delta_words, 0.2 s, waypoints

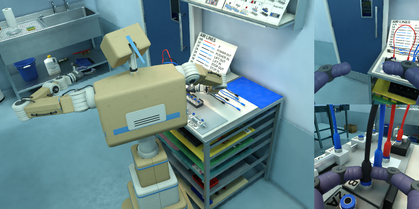R 35 1090 1728, -88 14 45, 46 0 89, 6, tips 0 -12 129, 0 10 131. L -502 785 1550, 53 9 84, 84 1 -54, 40, tips 0 29 130, 0 -28 131. Base. Camera 1157, -6 58 81, 99 10 0

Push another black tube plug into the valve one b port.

R up 2 tipaway 0 close 6t500503498i500490494 L right 0 open 1t500500500i500500500 B500500500
